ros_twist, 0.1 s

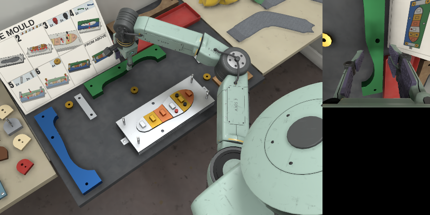R 835 -49 66, 20 -1 -98, 98 -3 20, 53. Base. Camera 143 312 1038, 39 -31 -87, -60 -80 2

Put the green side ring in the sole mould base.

twist: {linear: {x: 0.008, y: 0.003, z: -0.021}, angular: {x: 0.00, y: 0.00, z: 0.00}}
gripper: {position: 0.053}
cmd_vel: {linear: {x: 0.000, y: 0.000}, angular: {z: 0.00}}
